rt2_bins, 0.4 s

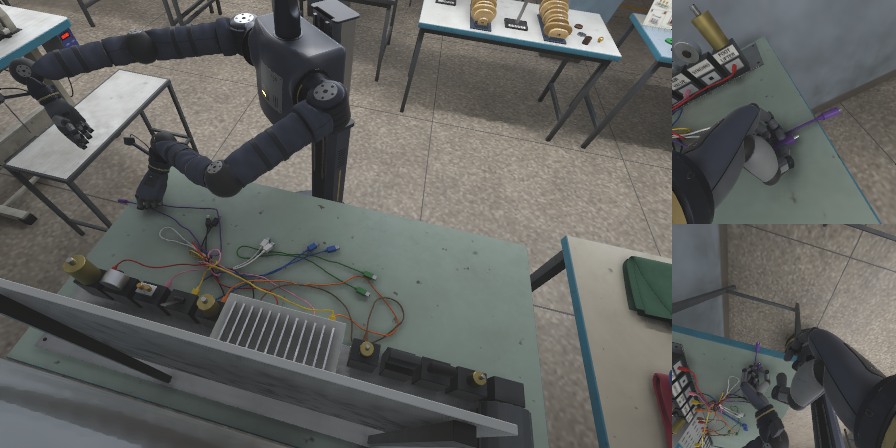R 656 -243 154, -24 91 -34, 9 -33 -94, 10, tips 18 29 107, 18 65 108, 6 43 74, -10 41 66, -22 40 59. L 581 -59 -2, 17 -20 -96, -77 -64 0, 0, tips 18 -36 106, 18 -57 108, 6 -45 62, -10 -42 56, -22 -41 51. Base. Camera 520 810 862, -38 -43 -82, -80 60 5

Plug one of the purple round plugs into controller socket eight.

0 128 128 128 128 128 128 227 128 128 128 128 128 128 128 128 128 128 128 128 128 128 128 114 141 128 128 128 128 255 128 128 128 128 128 128 128 128 128 128 128 128 128 128 128 128 128 128
